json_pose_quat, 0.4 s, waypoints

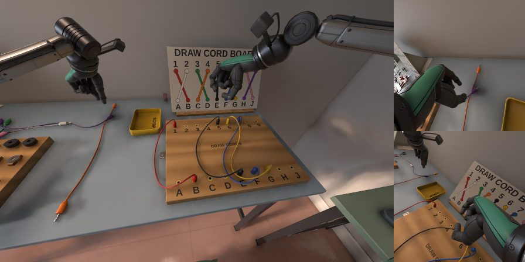R 564 -166 970, -6 29 -95, 92 40 6, 13, tips 17 27 107, 17 68 108, 7 43 75, -10 40 66, -21 39 60. L 704 234 902, 0 -1 -100, -70 -71 0, 12, tips 15 -28 124, 15 -66 126, 6 -43 74, -10 -40 66, -22 -39 60. Base. Camera 214 -18 1165, 71 -18 -69, -19 -98 6
{"right": {"position": [0.564, -0.166, 0.970], "rotation": [0.107, -0.539, -0.829, -0.105], "gripper": 0.013, "thumb": [0.017, 0.027, 0.107], "index": [0.017, 0.068, 0.108], "middle": [0.007, 0.043, 0.075], "ring": [-0.010, 0.040, 0.066], "little": [-0.021, 0.039, 0.060]}, "left": {"position": [0.704, 0.234, 0.902], "rotation": [0.002, 0.925, -0.380, 0.003], "gripper": 0.012, "thumb": [0.015, -0.028, 0.124], "index": [0.015, -0.066, 0.126], "middle": [0.006, -0.043, 0.074], "ring": [-0.010, -0.040, 0.066], "little": [-0.022, -0.039, 0.060]}, "base": [0.000, 0.000, 0.000]}

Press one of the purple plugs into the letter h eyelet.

{"right": {"position": [0.564, -0.166, 0.969], "gripper": 0.014, "middle": [0.007, 0.043, 0.074], "ring": [-0.010, 0.041, 0.066]}, "left": {"position": [0.711, 0.248, 0.873], "rotation": [0.003, 0.955, -0.298, 0.005], "thumb": [0.015, -0.028, 0.125], "middle": [0.006, -0.044, 0.074], "ring": [-0.010, -0.040, 0.065], "little": [-0.021, -0.039, 0.059]}}
